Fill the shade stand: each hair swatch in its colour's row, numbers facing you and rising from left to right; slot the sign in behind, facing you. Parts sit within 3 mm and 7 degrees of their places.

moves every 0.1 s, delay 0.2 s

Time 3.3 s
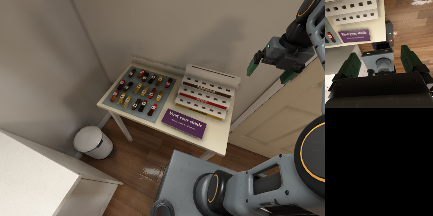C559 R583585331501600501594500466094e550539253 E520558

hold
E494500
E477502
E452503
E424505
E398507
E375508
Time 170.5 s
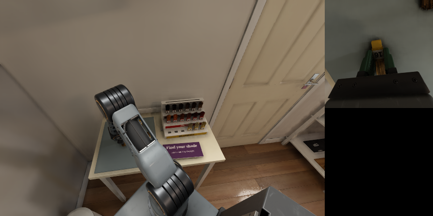C545 R433698373497593537600501506023e460576327 E452544

hold
R500489500
R503478500500502501500
R517473501498511508500
R531475503495520515500
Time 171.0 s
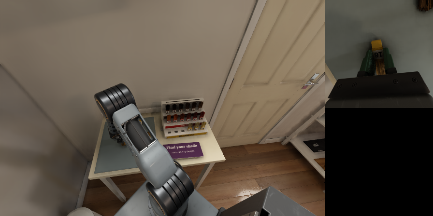C545 R434693373497593537600501504023e462572325 E452544

R540482503494527519500
R543490502493530521500
R540494502493531522500
R538496502494531522500
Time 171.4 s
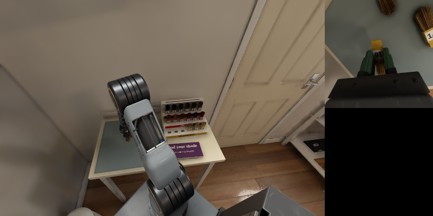C545 R450685375484593532590527466023e477563325 E452544

R536496502495531521500
R534495503496530521500
R533495504497530521500
R534496504497530521500
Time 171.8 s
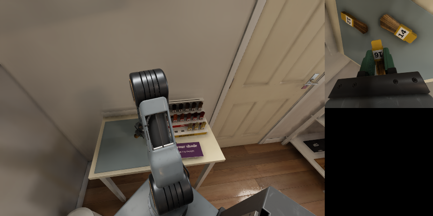C545 R466682376469588535551547428023e491560327 E452544

R534495505497530522500
R534494505498530523500
R535494506499530523500
R537494506500530522500
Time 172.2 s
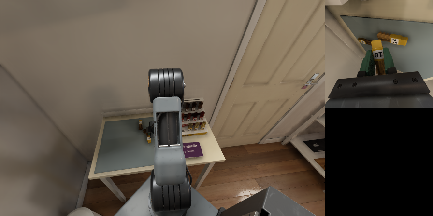C545 R481680378459577549495552414023e502561329 E452544

R538494506501530523500
R540494506502529523500
R543494506503529523500
R545495505505529524500
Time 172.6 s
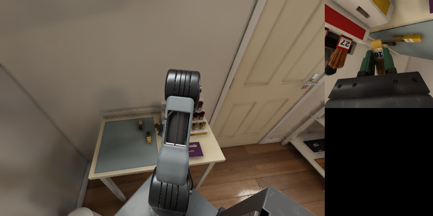C545 R499677381461562568441540430023e515563331 E452544

R547497504506528524500
R548501504507527522500
R544505504507524519500
R537509504507519516500
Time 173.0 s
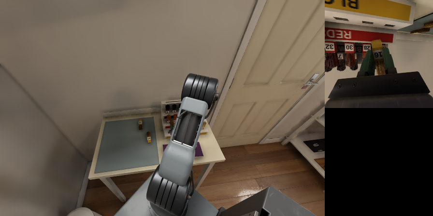C545 R520676383475543587407515466023e529570333 E452544

R524512505505512510500
R512513506502506505500
R504508505
R501502501500501500500
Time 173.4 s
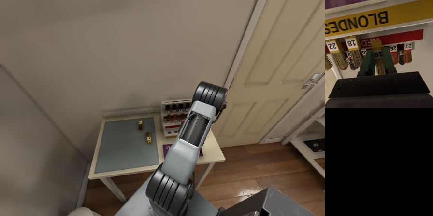C545 R531681385486533593401500485023e537580337 E452544

hold
R499500500
hold
R500502500
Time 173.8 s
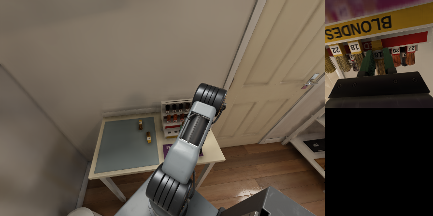C545 R532681385487533593401500486023e537580337 E452544

R500504499
R500504499
R500503499
R500503500
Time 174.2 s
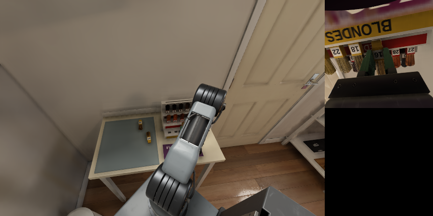C545 R532683385487533593401500486023e538582338 E452544

R500504500499500500500
R500505500
R500506500
R500506500
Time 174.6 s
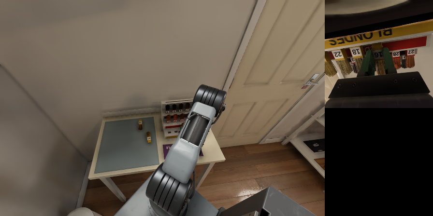C545 R532685385487534593401500486023e538583339 E452544

R500505500
R500505500
R500504500500500500514
R500502500500500500509
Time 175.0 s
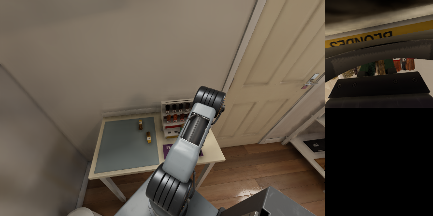C545 R532687385487534593401500486023e539586340 E452544

hold
hold
R500500500
hold
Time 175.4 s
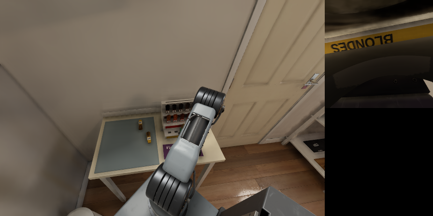C545 R532688385487534593401500486035e539586340 E452544

hold
hold
R501496490
R500491481501499500500
R489479481503492500500
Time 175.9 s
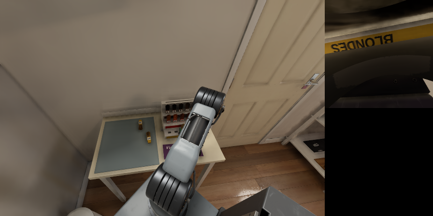C545 R532687385487534593401500486032e540585339 E452544

R473468486505483500504
R457464492508475500500
R446466495510468501500
R441469494510463501500
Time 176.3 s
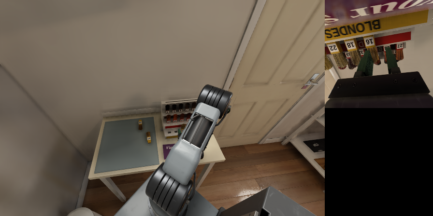C545 R524677377471529591405502469032e539577333 E452544

R442472491510462500500
R446477485509461499500
R451483481508461498500
R457487478508461498500
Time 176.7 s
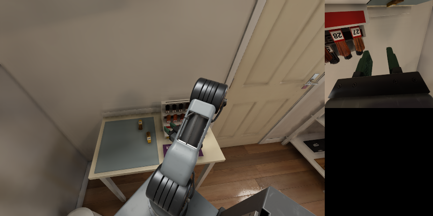C545 R499664373427517566434509425036e530570333 E452544

R463491475508461497500
R470495474507460495500
R477499475506461494500
R484503478506462493500
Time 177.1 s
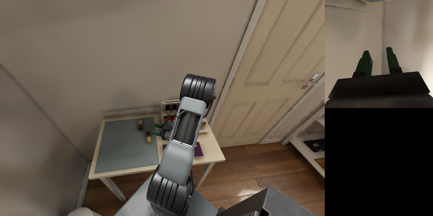C545 R481659363403517516487522403036e521568335 E452544

R489507481506462492500
R495510485506462491500
R500512491506463490500
R503514498507463489500
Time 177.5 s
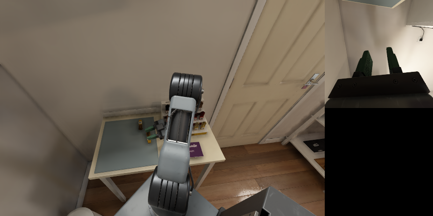C545 R475661353412529463545528415036e512570338 E452544

R504517505508464488500
R505520514509465486500
R504523522510465486500
R501527531511466486500
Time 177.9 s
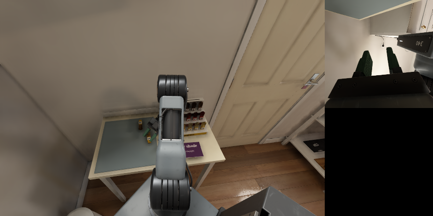C545 R476668354451548427587523457036e500575343 E452544

R497532536512469486500
R494535532510476489500
R493534524508484493500
R496528515505491496500
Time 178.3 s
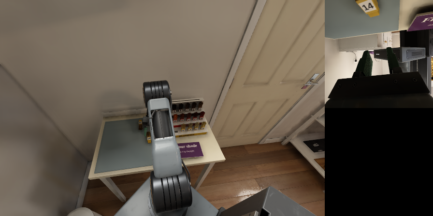C545 R476680368501566425600506506036e487588349 E452544

R498520507
R499511502501499500500
R500504500501500500500
hold
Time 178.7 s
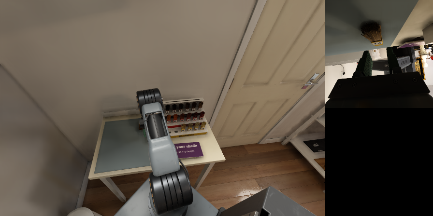C545 R474691374513570429598500518036e483596352 E452544

R500500500
R500501500
R500506499
R501510499
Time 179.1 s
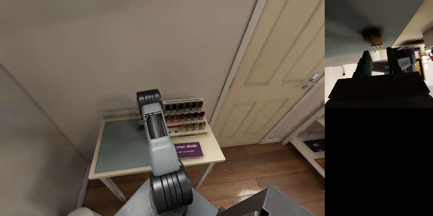C545 R474692374513570430598500518036e483596352 E452544

R501510500
R500507500500500500478
R500504500
R500502500
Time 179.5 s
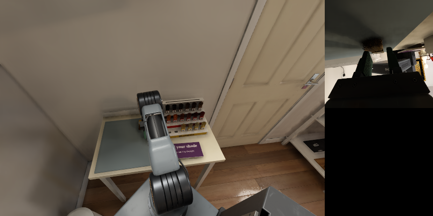C545 R475696373513570430598500518036e483599353 E452544

R500501500
hold
hold
hold
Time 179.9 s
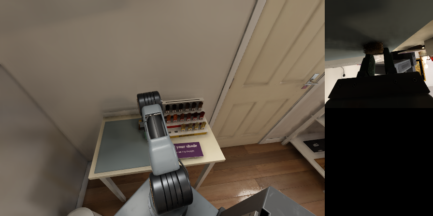C545 R474696374513570430598500518023e483600353 E452544

hold
R500490500
R501479498
R508470492504501500500
R517466487509501499500
R532472489518501499500
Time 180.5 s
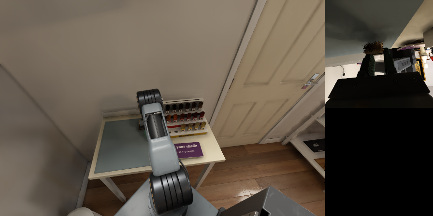C545 R476688372513572432598499518023e485591350 E452544

R547483495526502499500
R555494502532502500500
R556501507535501500500
R551504510536499500500
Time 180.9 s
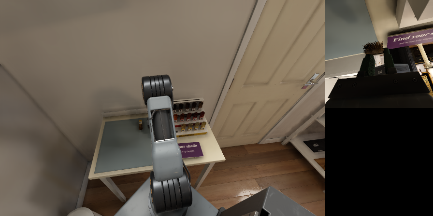C545 R495680370511592462599493513023e496568337 E452544

R546503512536498501500
R537501512535497503500
R529498510535497505500
R520495509535496506500
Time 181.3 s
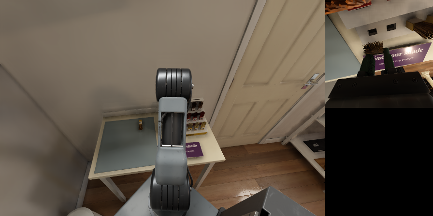C545 R515681374508599515599490511023e507558326 E452544

R513493508533496508500
R506495508529497509500
R501500509524497508500
R500506510515498505500
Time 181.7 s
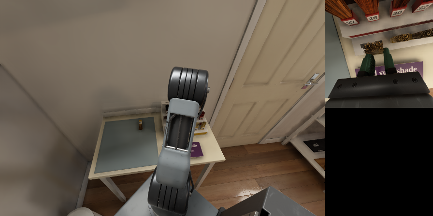C545 R521679378495580560599496512023e516558324 E452544

R499511510507500503500
R499508506
hold
hold
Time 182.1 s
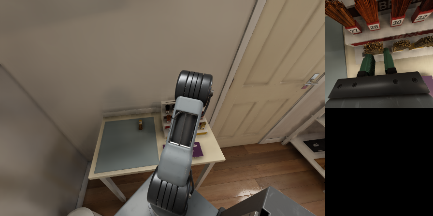C545 R520682381490570571599500514023e520564331 E452544

R500500500
R500502502
R500504502501500500500
R500505501
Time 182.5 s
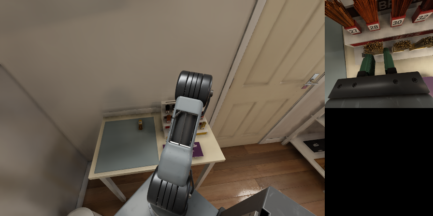C545 R521683382490570571599500514023e520565331 E452544

R500504501
R500504501
R500505500
R500505500
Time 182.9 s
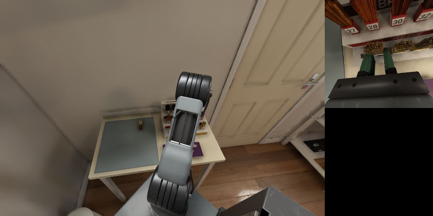C545 R521685382490569571599500513023e521567333 E452544

R500506501
R500505501
R500505501
R500505501
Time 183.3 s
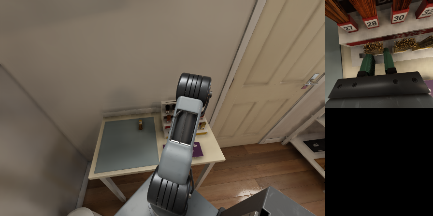C545 R521687382490570571599500514023e522569335 E452544

R500505501500500500515
R500503501501500500509
hold
hold
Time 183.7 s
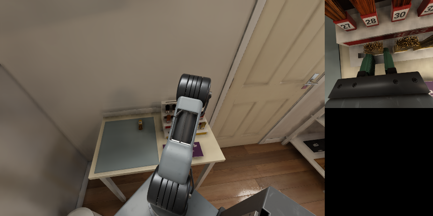C545 R521688382490569572599500514023e522570336 E452544

hold
hold
hold
hold
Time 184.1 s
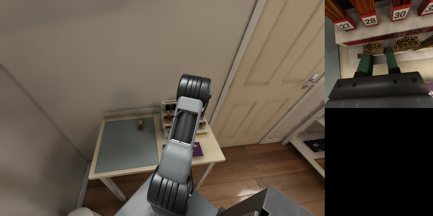C545 R521689383490569572599500514032e522570336 E452544

hold
R500493492
R499486483498500500500
R488485472490500501500
R473490468481500500504
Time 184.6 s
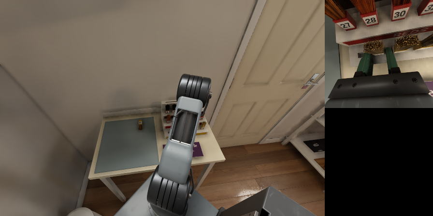C545 R521687380490569571599500514032e522567333 E452544

R459499481475500498500
R452506499472501496500
R450506520478501496500
R450503534486500496500
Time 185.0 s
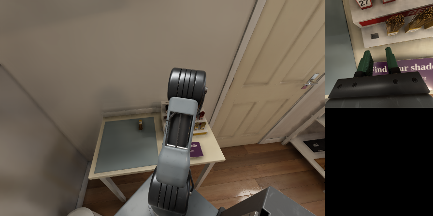C545 R507684370492588548599502513035e506558326 E452544

R449503540492499497500
R447504542496499498500
R446505540498499499500
R446506537499499501500
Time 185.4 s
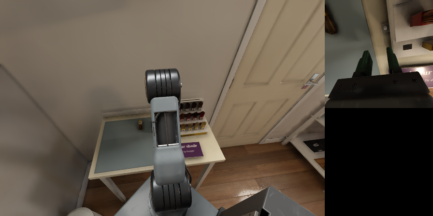C545 R485686385497596529599499512036e492565333 E452544

R450508533
R458511527501498501500
R471513518
R484513511
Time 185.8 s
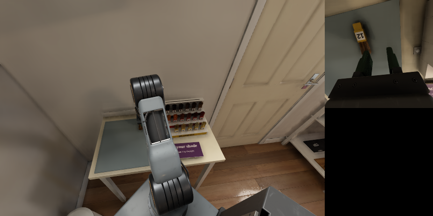C545 R462689401497596528599499514036e481575339 E452544

R494509505501500501500
hold
hold
hold
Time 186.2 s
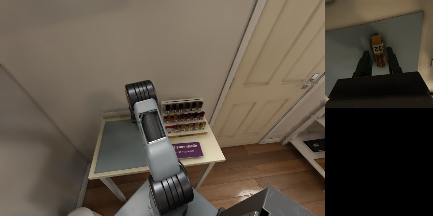C545 R456693404496596528599500514036e478580341 E452544

R500506501
R500511500
R500511500
R500507500500500500478
